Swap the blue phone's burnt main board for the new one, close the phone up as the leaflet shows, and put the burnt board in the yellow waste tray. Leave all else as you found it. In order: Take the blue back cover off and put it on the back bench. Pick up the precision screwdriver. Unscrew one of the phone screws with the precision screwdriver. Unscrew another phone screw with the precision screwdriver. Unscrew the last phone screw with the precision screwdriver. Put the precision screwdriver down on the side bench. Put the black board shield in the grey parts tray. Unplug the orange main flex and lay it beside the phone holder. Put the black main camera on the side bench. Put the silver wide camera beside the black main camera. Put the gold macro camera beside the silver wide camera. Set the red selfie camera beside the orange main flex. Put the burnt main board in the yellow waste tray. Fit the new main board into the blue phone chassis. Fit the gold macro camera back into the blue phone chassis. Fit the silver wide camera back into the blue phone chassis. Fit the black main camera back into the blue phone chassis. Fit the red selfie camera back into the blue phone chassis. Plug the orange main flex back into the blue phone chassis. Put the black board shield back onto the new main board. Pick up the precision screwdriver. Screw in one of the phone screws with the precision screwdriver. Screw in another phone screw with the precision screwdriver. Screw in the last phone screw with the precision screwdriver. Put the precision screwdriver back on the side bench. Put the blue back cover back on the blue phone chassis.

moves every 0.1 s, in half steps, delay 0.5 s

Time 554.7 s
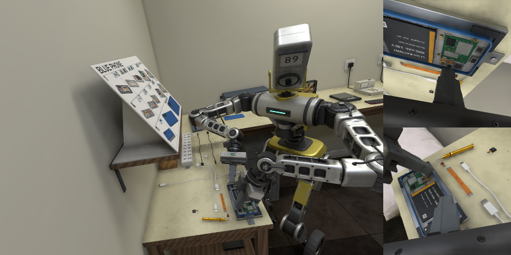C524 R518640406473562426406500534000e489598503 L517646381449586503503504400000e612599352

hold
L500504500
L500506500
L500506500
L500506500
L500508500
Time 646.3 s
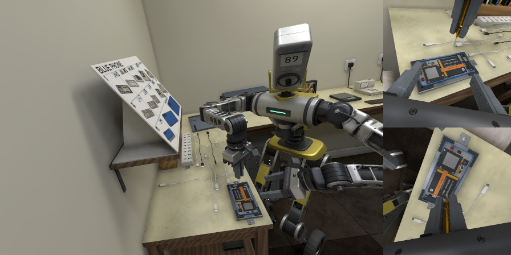C524 R524623393500600500429500429009e506579461 L544628380423549541547500588079e658610357

R508514494500464500500 L526518481488500482500
R506514494500464500500 L522518486491500482505
R506514494500464500500 L517514489491500482500
R506514494500464500500 L511510492492500484500
R506512494500464500500 L507506496495500491500
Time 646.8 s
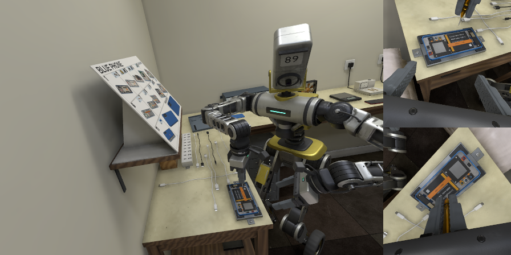C524 R526627390500600500458500409009e507581459 L553634374433566536547500588105e661605356

R504510495500464500500 L504502498498500496500
R505510497500464500500
R505510497500464500500 L500500500499500498500
R505510497500464500500
R504510498500464500500 L502500499
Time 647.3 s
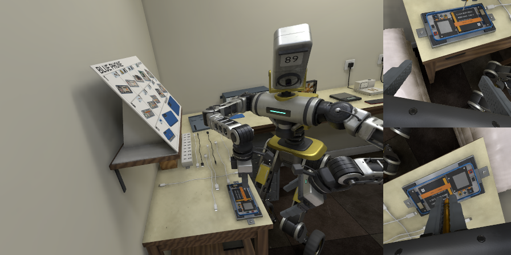C524 R528630389500600500492500400009e509583458 L557637371443577530547500588110e660605356

R503508496500464500500
R504508495500464500500 L501502497
R504508495500464500500 L500502500499500498500
R504508498500464500500 L500502500
R502508499500464500500
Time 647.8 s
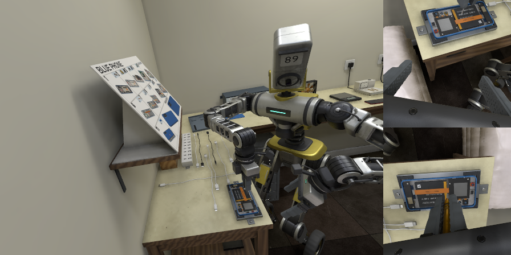C524 R530633388500600500528500404009e509584457 L557637371445578530547500588110e659605356

R504508498500464500500 L502502499
R504508498500464500500 L502502499499500498500
R502508499500464500500
R502506499500466500500
R502504499500470500500
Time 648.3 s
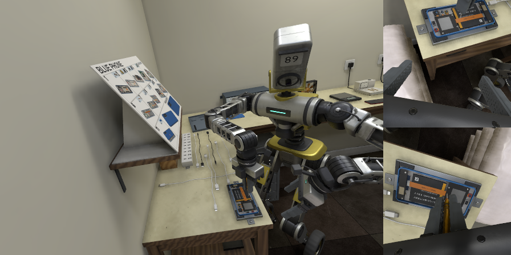C524 R531636387500600500562500422009e510586456 L557638370445578529547500588110e659605355

R500504500500476500500
R500504500500482500500
R500502500500490500500
hold
hold
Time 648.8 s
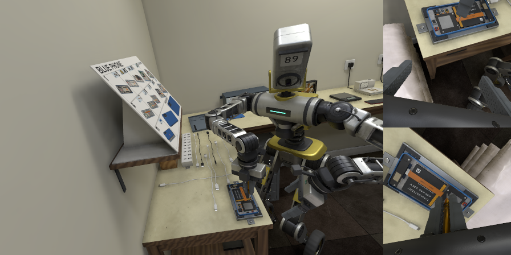C524 R531637387500600500582500443009e510587456 L558638370446579529547500588110e659605355

R500500500500484500500
R502502499500468500500 L502500499
R502504499500464500500
R500504500500464500500
R500506500500462500500
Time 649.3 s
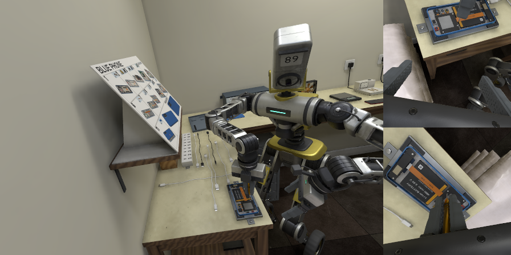C524 R531638387500600500587500451009e510587456 L558638370446579529547500588110e659605355

R500506500500462500500
R502504499500464500500
R502502499500466500500
R500502500500478500500
hold
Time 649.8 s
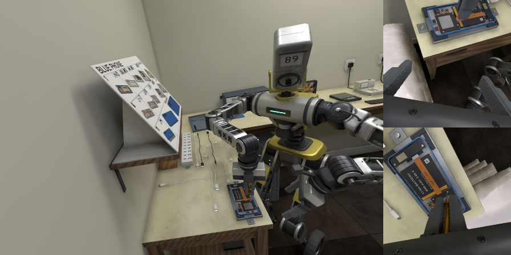C524 R531639387500600500598500483009e510587456 L558638370446579529547500588110e659605355

hold
hold
R502500499
R503502501
hold
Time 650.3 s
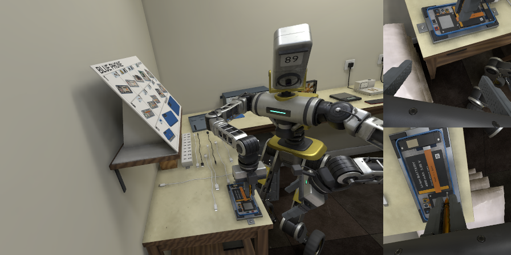C524 R532640387500600500600500507009e511588456 L558638370446579529547500588110e659605355

hold
hold
R499500498
R497500499
hold
R500500500
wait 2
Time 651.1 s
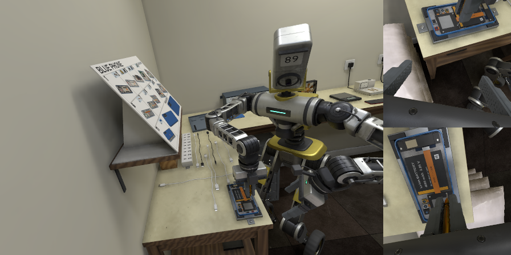C524 R532640386500600500600500506009e511588455 L558638370446579529547500588110e659605355

hold
R500502500
R500504500
R500506500500508500500
R500506500500546500500
R500506500500584500500
R500506500500602500500
R500506500500606500500
R500506500500606500500
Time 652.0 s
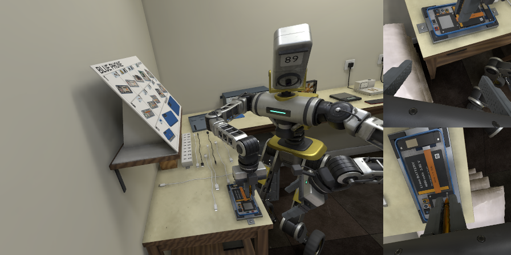C524 R532640386500600500600500504009e511588455 L558638370446579529547500588110e659605355

R500506500500606500500
R500506500500608500500
R500506500499608498500
R500506500499606498500
R500506500500606500500
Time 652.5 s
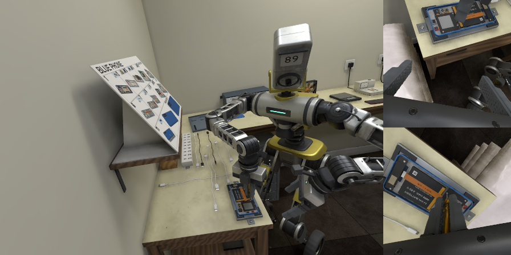C524 R532640386499600500564500423009e511588455 L558638370446579529547500588110e659605355

R500506500500606500500
R500506500500606500500
R500506500500608500500
R500506500500608500500
R500506500500606500500e498510501
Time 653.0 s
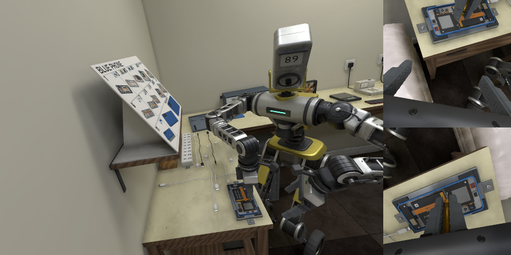C524 R531640386500600500468500405009e511588456 L558638370446579529547500588110e659605355

R500506500500606500500 Le499494498
R500506500500608500500
R500506500500608500500
R500506500500606500500
R500506500500606500500
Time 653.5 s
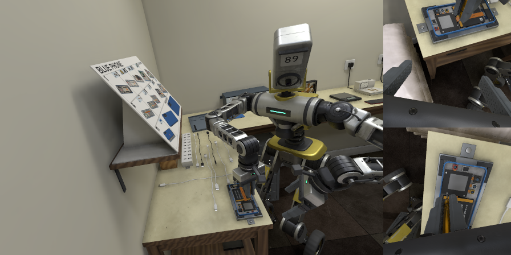C524 R532640387500600500403500477009e511589455 L558638370446579529547500588110e659605355

R500504500500606500500
R500504500500606500500
R500506500500608500500e498512501 Le498500501
R500506500500608500500
R500506500500606500500
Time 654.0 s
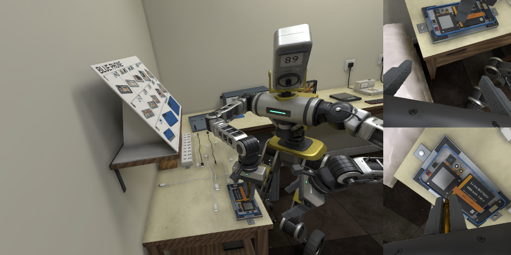C524 R532640387500600500429500571009e511589455 L558638370446579529547500588110e659604355

R500506500500606500500
R500506500500606500500
R501504502499600498500
R501504502499562498500
R500504500502522499500
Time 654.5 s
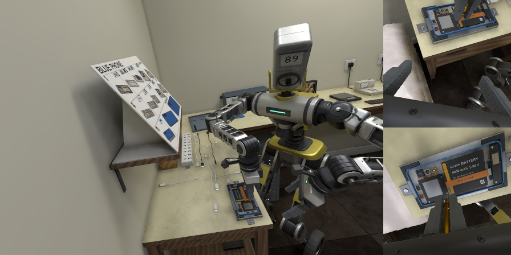C524 R532640387500600500523500597009e511590455 L558638370446579529547500588110e659604355

hold
hold
R500502500
R500500500
R500498500
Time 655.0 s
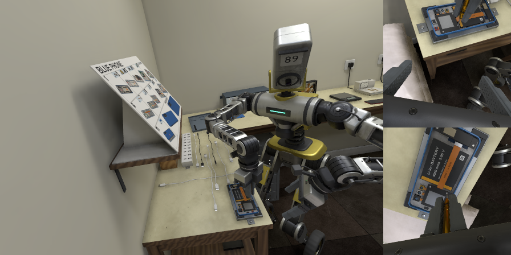C524 R532640387500600499579500561009e511590456 L558638370446579529547500588110e659604355

R500496500500492500500
R500498500498454501500
R500500500500416500500
R500500500500398500500
R500500500500394500500
R498500501500394500500
R497500499500396500500
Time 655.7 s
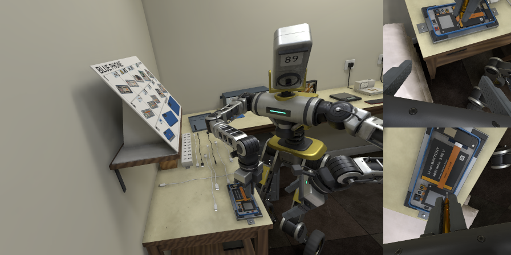C524 R532640387500600499569501573009e511590456 L558638370446579529547500588110e659604355

R499500498500396500500
R502500499500394500500
R500500500498394501500
R500500500498394501500
R500498500500394500500
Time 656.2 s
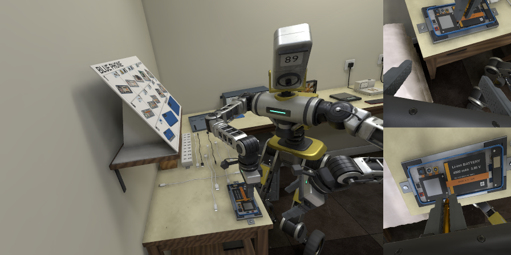C524 R531640387500600500476500597009e511589456 L558638370446579529547500588110e659604355

R500500500501394502500
R500500500501394502500
R500500500500394500500
R500500500500396500500
R500500500500396500500
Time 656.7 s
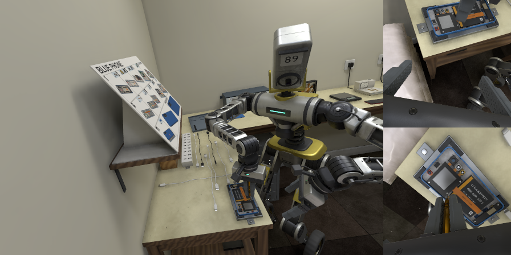C524 R532640386500600500405500531009e511589456 L558638370446579529547500588110e659604355

R500500500500394500500
R500500500500394500500
R500500500500394500500
R500500500500394500500
R498500501501394502500
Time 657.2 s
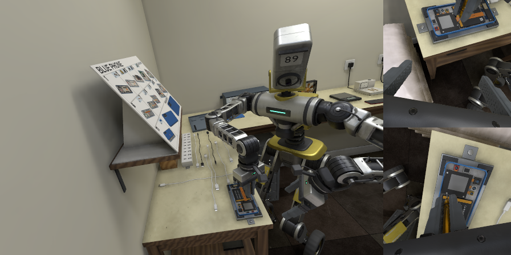C524 R531640386500600500423499436009e511588456 L558638370446579529547500588110e659604355

R498500501501394502500
R501500502502396499500
R500500500502396499500
R500500500500394500500
R503500501500394500500
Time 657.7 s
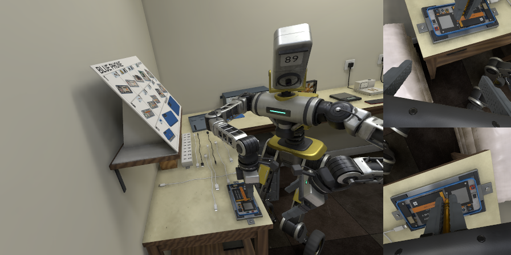C524 R531640386500600499515500401009e510588456 L558638370446579529547500588110e659604355

R500500500500394500500
R500500500500402500500
R500500500500440500500
R500500500500480500500
hold
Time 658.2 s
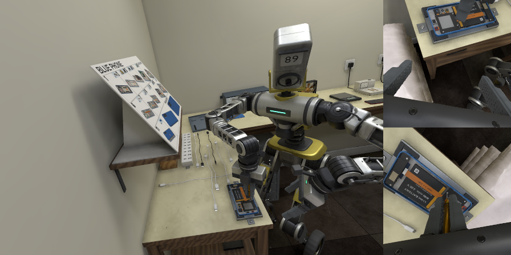C524 R532640387500600500592500460009e510587456 L558638370446579529547500588110e659604355

hold
R500502500
R500504500
R500504500
R500504500500506500500
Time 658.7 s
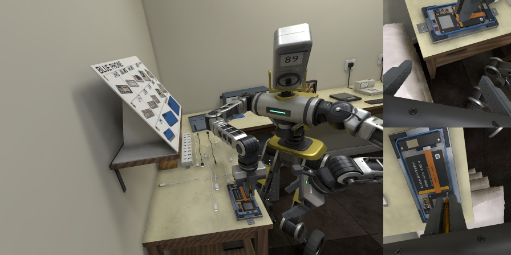C524 R532640387500600500600500506009e510587456 L558638370446579529547500588110e659604355

R500506500500544500500
R500506500500586500500
R500506500500602500500
R500504500500606500500
R500504500500608500500
R500506500500606500500
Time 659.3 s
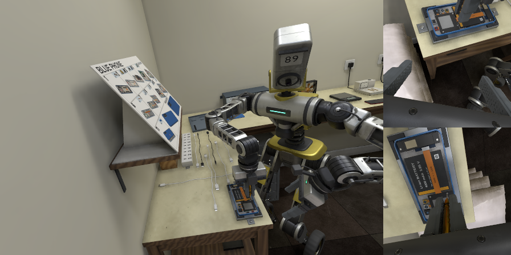C524 R532640387500600500600500492009e510588456 L558638370446579529547500588110e659604355

R500506500500606500500e500510500
R500504500500608500500
R500504500500608500500
R500504500500606500500
R500504500500606500500
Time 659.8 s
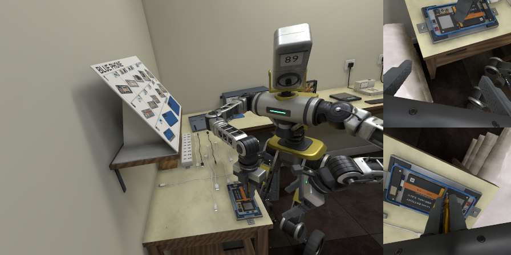C524 R532640386500600500547500412009e510588456 L558638370446579529547500588110e659604355

R500504500500606500500
R500504500500608500500
R500504500500608500500
R500504500500606500500
R500504500500606500500
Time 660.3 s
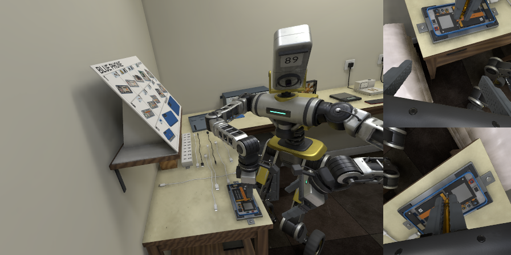C524 R532640386500600500450500413009e511588455 L558638370446579529547500588110e659605355

R498504501500608500500
R498504501500608500500e498512501 Le501500502
R500504500500606500500
R500504500500606500500 L500500500499500498500
R500504500500606500500
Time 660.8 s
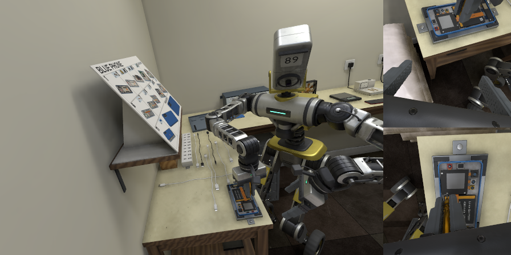C524 R532640387500600500400500497009e511588455 L558638370446579529547500588110e659605355

R500504500500608500500
R500504500500608500500
R500504500500606500500
R500504500500606500500
R500504500500608500500
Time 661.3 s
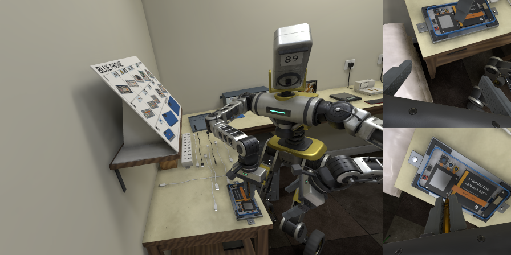C524 R532641387500600500444500583009e511590455 L558638370446579529547500588110e659605355

R500504500500608500500
R500504500500598500500
R500504500500560500500
R500504500500522500500
hold
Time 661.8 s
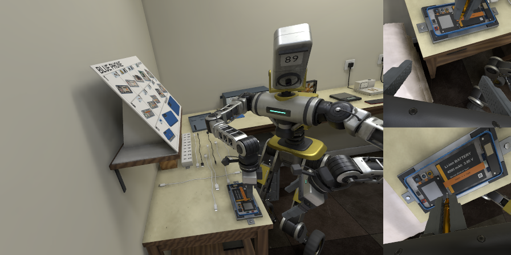C524 R532641387500600500542500591009e511590455 L558638370446579529547500588110e659605355

hold
hold
R500500500
R500498500
R500496500500494500500
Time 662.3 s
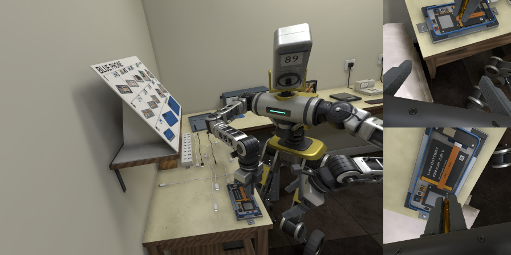C524 R532641387500600500579501562009e511591455 L558638370446579529547500588110e659605355

R500496500500456500500
R500500500500414500500
R500502500500398500500
R500500500500396500500
R500500500500394500500
R500500500500394500500
R499500498500394500500
R499500498500394500500
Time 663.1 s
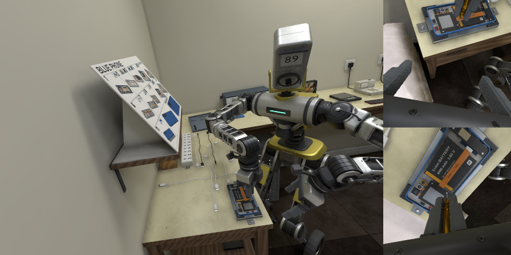C524 R532640387500600500545500589009e511590455 L558638370446579529547500588110e659605355

R500500500500394500500
R500500500500394500500
R500498500500396500500
R500498500500396500500
R500500500500394500500
